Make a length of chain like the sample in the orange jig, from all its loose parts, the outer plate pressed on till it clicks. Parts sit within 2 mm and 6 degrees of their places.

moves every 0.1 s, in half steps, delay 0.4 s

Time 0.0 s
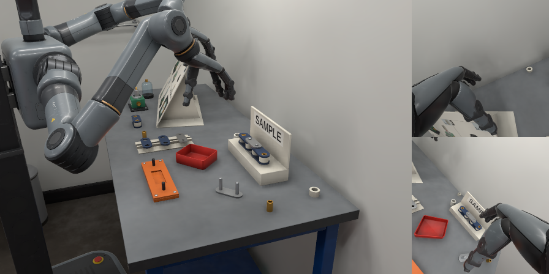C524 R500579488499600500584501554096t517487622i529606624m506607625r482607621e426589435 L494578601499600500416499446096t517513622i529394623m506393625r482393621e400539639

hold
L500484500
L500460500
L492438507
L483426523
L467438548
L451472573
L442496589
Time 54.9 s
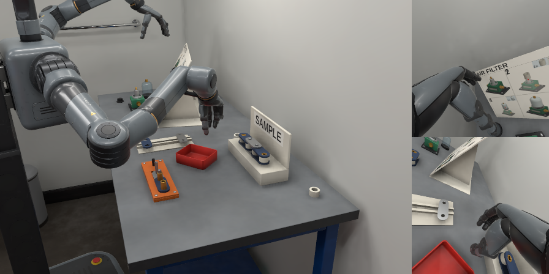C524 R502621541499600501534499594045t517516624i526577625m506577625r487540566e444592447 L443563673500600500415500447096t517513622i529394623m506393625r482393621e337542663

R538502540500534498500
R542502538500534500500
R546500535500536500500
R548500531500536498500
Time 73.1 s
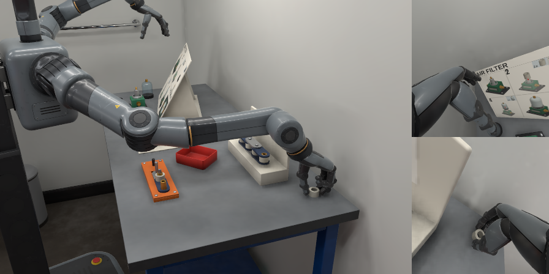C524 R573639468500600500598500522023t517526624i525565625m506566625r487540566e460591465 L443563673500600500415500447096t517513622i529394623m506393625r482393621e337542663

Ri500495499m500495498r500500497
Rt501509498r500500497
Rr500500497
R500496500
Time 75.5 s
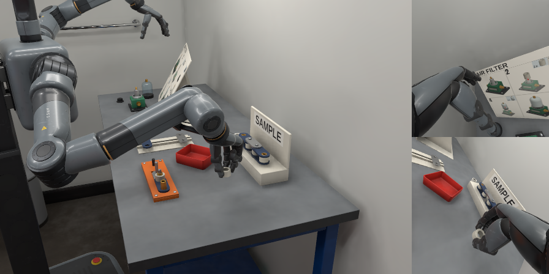C524 R509624470503600500552499586020t517528623i525565624m506565624r486543557e416597434 L443563673500600500415500447096t517513622i529394623m506393625r482393621e337542663

R404502503502464502500
R410502503502466502500
R426510502500474502500
R448516501500482502500
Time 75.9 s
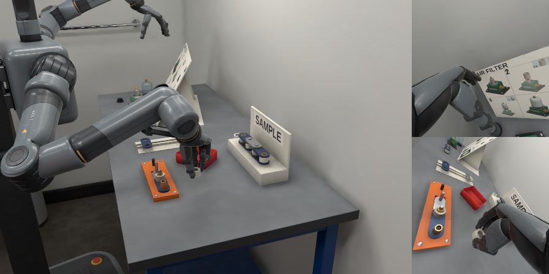C524 R486624471504600501525498597020t517528623i525565624m506565624r486543557e398600432 L443563673500600500415500447096t517513622i529394623m506393625r482393621e337542663

R474512501502490502500
R492506500t500511497i500494499m500494498
R500502500t500509498i500495499m500495498
hold
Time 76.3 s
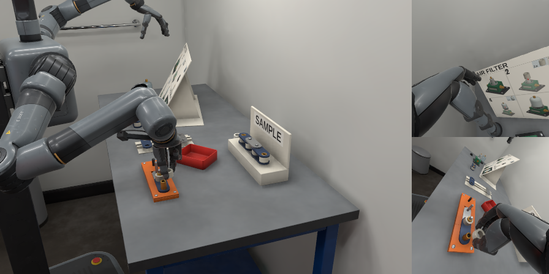C524 R470625471503600502505498600020t517528623i525565624m506565624r486543557e388601434 L443563673500600500415500447096t517513622i529394623m506393625r482393621e337542663

R500500500500500502500
R500506500500500504500
R500512498498500506500
R502514498
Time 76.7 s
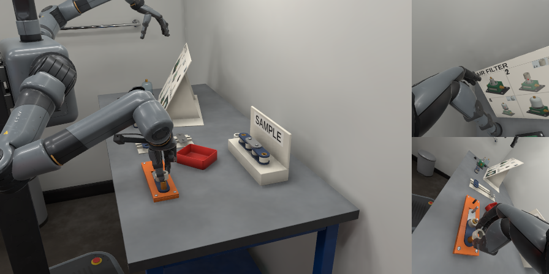C524 R469626471502600503504497600021t516528623i525565625m506565624r486543557e387601434 L443563673500600500415500447096t517513622i529394623m506393625r482393621e337542663

R502514500
R500518500
R500522500
R500522500
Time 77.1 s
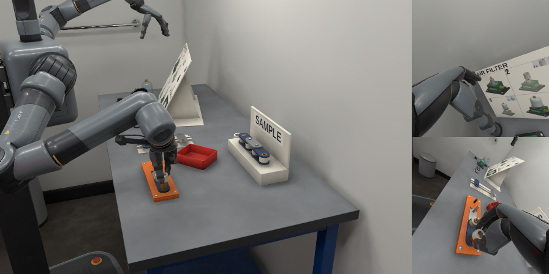C524 R469628471499600502504498600021t516528623i525565625m506565624r486543557e388600433 L443563673500600500415500447096t517513622i529394623m506393625r482393621e337542663

R500522500
hold
hold
Rt502512497i500494498
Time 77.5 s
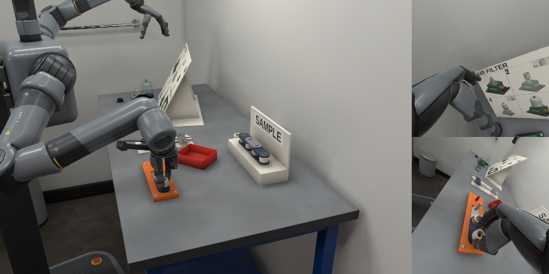C524 R469632471499600502504498600021t516528623i525565625m506565624r486543557e388601434 L443563673500600500415500447096t517513622i529394623m506393625r482393621e337542663

Rm500494498
Rt501510498i500495499m500495499
Rt500503500i500499500m500498500
R500502500t500499500i500501500m500501500
Rt500499500i500501500m500501500
Rt500498500i500502500m500502500
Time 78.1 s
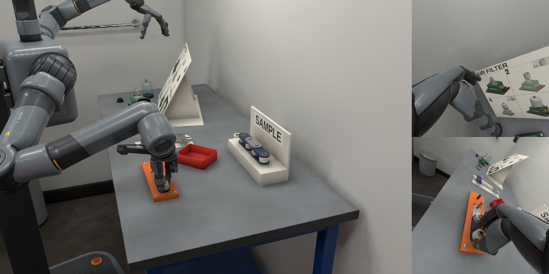C524 R469634471499600502504498600021t517527624i525565625m506565625r486543557e387602434 L443563673500600500415500447096t517513622i529394623m506393625r482393621e337542663

Rt500498500i500503500m500503500
Rt500494500i501507500m500506500r500499501
Rt500495500r500499505
Rr500499505
Ri500503500r500499505
R500498500i500503500r500499505
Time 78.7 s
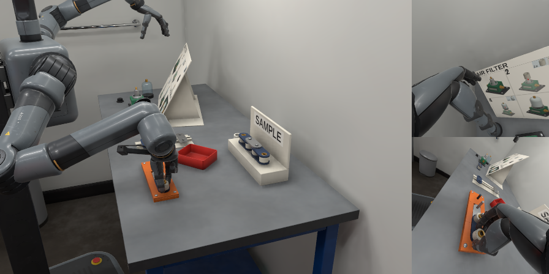C524 R469634471499600502504498600028t516524624i526569625m506569625r486542557e387602434 L443563673500600500415500447096t517513622i529394623m506393625r482393621e337542663

R500484502r500499505
R500468502
R500450500
R500440500i500499500
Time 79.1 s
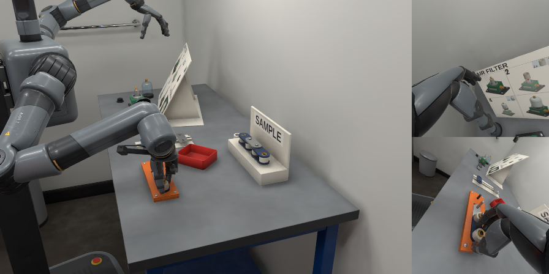C524 R469634471499600502504498600035t516520624i526572624m506573625r487541563e387602434 L443563673500600500415500447096t517513622i529394623m506393625r482393621e337542663

R500446500e513484489
R500462500e511484491
R500482500
R500494500
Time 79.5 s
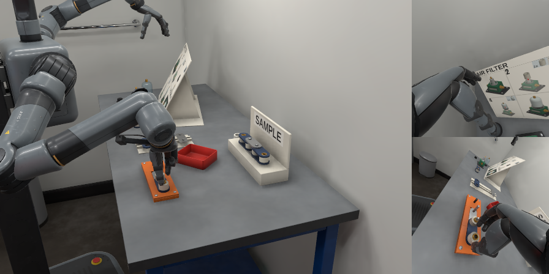C524 R469626471500600502504498600036t516520624i526574624m506573625r487540567e388601434 L443563673500600500415500447096t517513622i529394623m506393625r482393621e337542663

hold
hold
B499500499
B491500490
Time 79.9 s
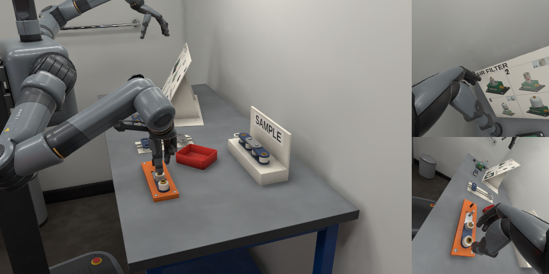C524 R469619471499600502504498600036t516520624i526573624m506573625r487540567e390598432 L443563673500600500415500447096t517513622i529394623m506393625r482393621e337542663

B476501475
R494500494 L496496492 B461501461
B452501458
R490498492 B451501458
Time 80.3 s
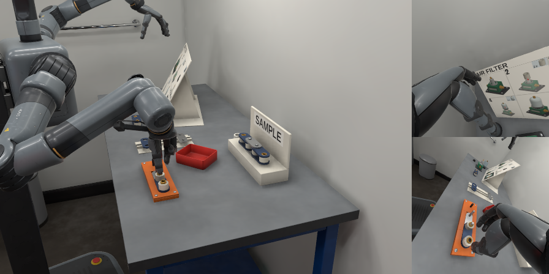C524 R468619470499600501505499600036t516520624i526573624m506573625r487540567e388598431 L444564672500600500414500448096t517513622i529394623m506393625r482393621e337542663

B457501460
B470500473
B487499491
R511502506
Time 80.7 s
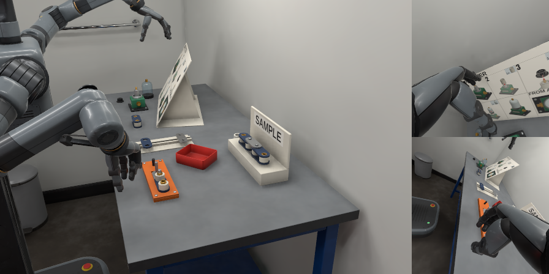C524 R439619444500600502520498598036t516520624i526573624m506573625r487540567e355598418 L445563647500600500408500461096t517513622i529394623m506393625r482393621e339542655

L509506507
hold
hold
hold
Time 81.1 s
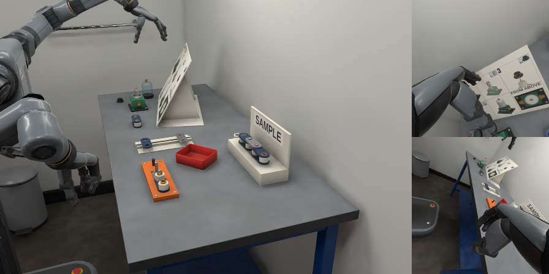C524 R427619436500600502524498597036t516520624i526573624m506573625r487540567e341598414 L443563639501600500406501466096t517513622i529394623m506393625r482393621e338542652

hold
L503502504
hold
hold
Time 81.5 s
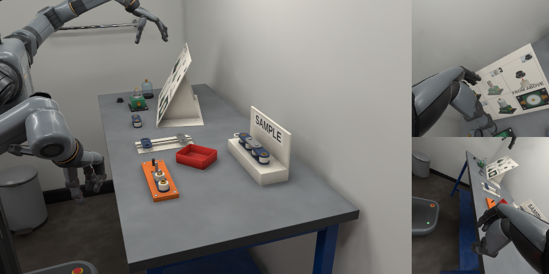C524 R428619437500600502524498597036t516520624i526573624m506573625r487540567e343598415 L443563640500600500406500466096t517513622i529394623m506393625r482393621e338542652

R510500523500498500500t500498500i500502500m500503500 B500500500
R526502551500494500500t500492500i501508500m500508500
R540502577500492500500t500487500i501513500m500513500
R547502594500492500500t500483500i502516500m500517500
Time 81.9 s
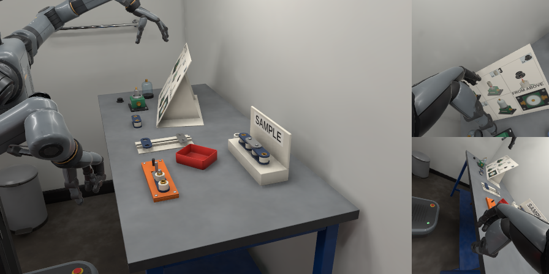C524 R428619437500600502524498597036t516520624i526573624m506573625r487540567e343598415 L444563640500600500406500466096t517513622i529394623m506393625r482393621e338542652

R549502598500492498500t500482500i502517500m500518500
R547502598502490498500t500482499i502517500m500518500
R546502600502490498500t501486498i501511500m500514499
R544502602502492498500t501492499
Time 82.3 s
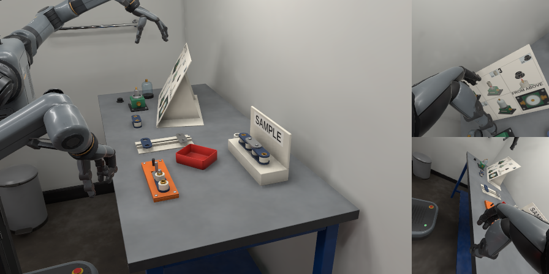C524 R436620452499600502519499598060t516509624i527585625m506585625r487540567e352598412 L444563640500600500406500466096t517513622i529394623m506393625r482393621e338542652

R542502605502492498500i500503499
R540502605502490498500m500501500e592472504
R534502604502490498500e595470514
R531502607502490498500i500501500e595482524
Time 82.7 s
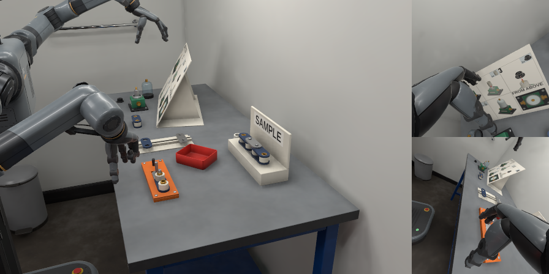C524 R446620474499600502512499599096t517490623i529602625m506604624r487540567e370595410 L444563640500600500406500466096t517513622i529394623m506393625r482393621e338542652

R527502607502490500500e592494534
R523500610502490500500e588508545
R517500611504490497500
R511502614504490497500
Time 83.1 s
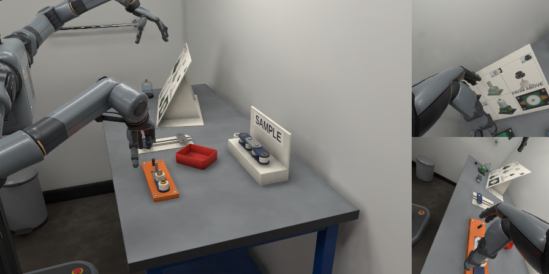C524 R453621497499600501504499600096t517489622i529605624m506605624r487540567e391589413 L444563640500600500406500466096t517513622i529394623m506393625r482393621e338542652

R503502611502490498500
R497500614502490498500
R489500613504490497500
R481500612504490499500
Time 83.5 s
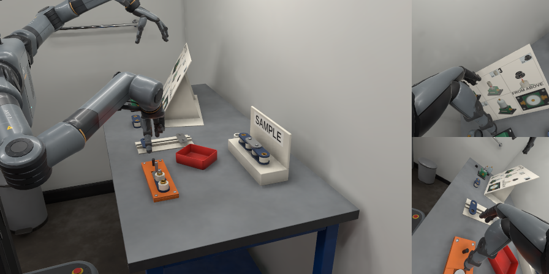C524 R457622520499600501497499600096t517489622i529605624m506605624r487540567e410592425 L444563640500600500406500466096t517513622i529394623m506393625r482393621e338542652

R470500610502490500500
R464500607502488500500
R457500604502490500500
R451500601502490498500
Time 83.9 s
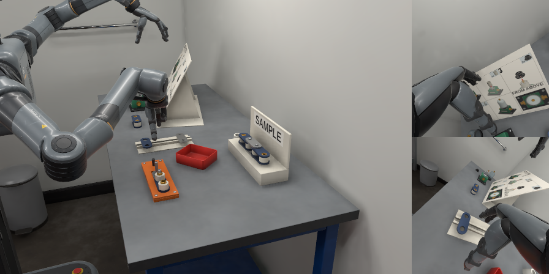C524 R455622544499600502489498599096t517489622i529605624m506605624r487540567e423597442 L444563640500600500406500466096t517513622i529394623m506393625r482393621e338542652

R444498600502490498500
R444498600502490500500
R446500599502490500500
R446500599502490500500
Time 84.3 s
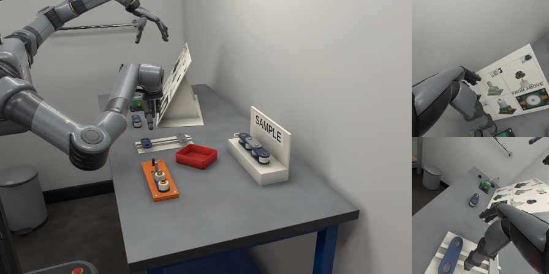C524 R446622567499600502481498598096t517489622i529605624m506605624r487540567e430599460 L444563640500600500406500466096t517513622i529394623m506393625r482393621e338542652

R444500600502492500500
R448502593502492500500
R459512575502492500500
R473524549
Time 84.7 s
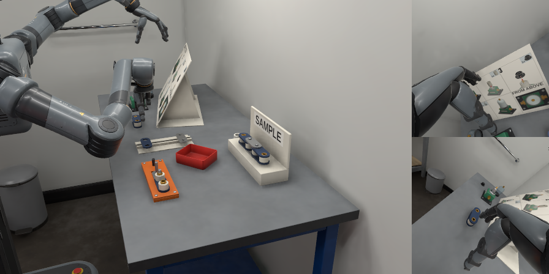C524 R434622588499600502474498596096t517489622i529605624m506605624r487540567e433599480 L444563640500600500406500466096t517513622i529394623m506393625r482393621e338542652

R486520524502498500500
hold
hold
R500498498502500500500
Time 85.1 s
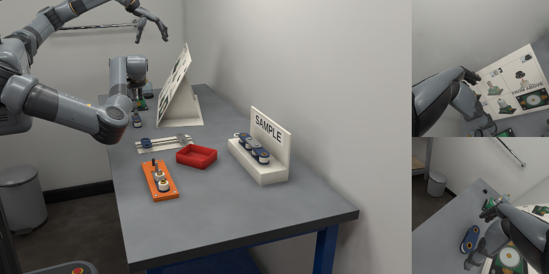C524 R425625604499600502469498595096t517489622i529605624m506605624r487540567e431599494 L444563640500600500406500466096t517513622i529394623m506393625r482393621e338542652

hold
R502504500
R508520501
R512536500t500502501i500498501m500497501
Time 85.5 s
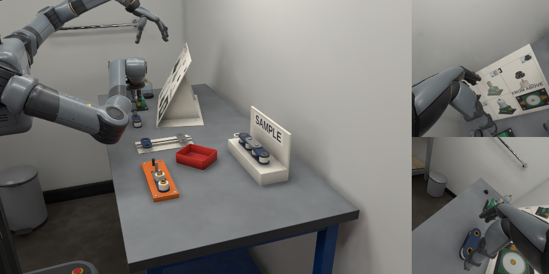C524 R424626605499600503468497595096t517489622i529605624m506605624r487540567e431599495 L444563640500600500406500466096t517513622i529394623m506393625r482393621e338542652

R510542500
R504538499m500498500
R500524500
hold
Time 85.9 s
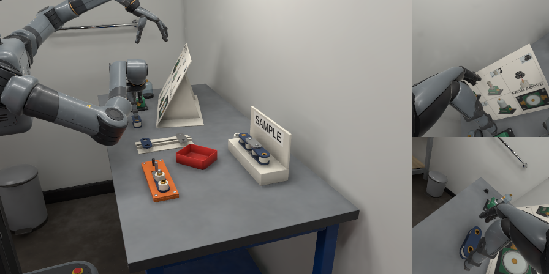C524 R426630605499600503468497595096t517489623i529604624m506605624r487540567e430600495 L444563640500600500406500466096t517513622i529394623m506393625r482393621e338542652

hold
Rt500502500i500497500m500497500
Rt500508500i499491500m500492500
Rt500511501i499488500m500488500
